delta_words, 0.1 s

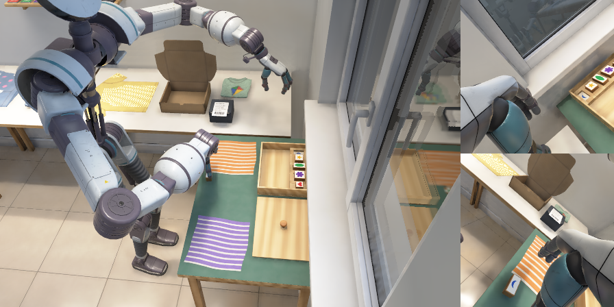R -143 1150 1099, 7 100 -1, 2 0 100, 119, tips 21 -14 152, 30 130 154, 6 130 154. L 160 1014 1429, 1 100 0, -96 1 29, 60, tips 21 -18 153, 30 -98 155, 6 -98 155. Camera 1270, -4 71 71, 100 5 0

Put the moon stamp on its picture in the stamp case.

R left 11 up 1 away 5 tipleft 3t500500500i500500500m500500500 L right 0t500500500i500501500m500501500
